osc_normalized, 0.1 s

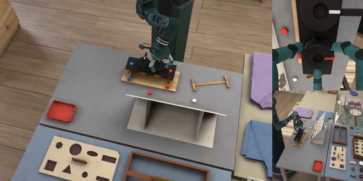R 198 267 120, 0 0 -100, -99 -16 0, 64, tips 0 -41 152, 35 20 152, -34 20 152. Base. Camera 807 928 1321, -30 -43 -85, -79 61 -3

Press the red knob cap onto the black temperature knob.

[0.000, 0.000, 0.000, 0.000, 0.000, 0.000, 0.11, 0.000, 0.000, 0.000, 0.000, 0.000, 0.000, 0.000, 0.000, 0.000, 0.000, 0.000, 0.000]
